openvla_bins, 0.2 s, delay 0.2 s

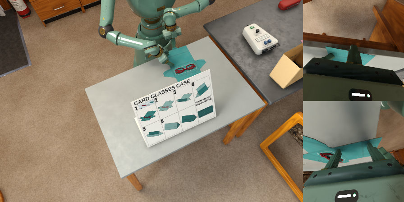R 116 -267 1482, 59 20 78, -33 -82 46, 79. L 149 -367 1542, 18 75 64, 94 -32 11, 0. Base. Camera 1201, -6 -47 -88

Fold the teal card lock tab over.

128 128 128 128 128 128 184 128 128 127 128 128 128 0 128 128 128
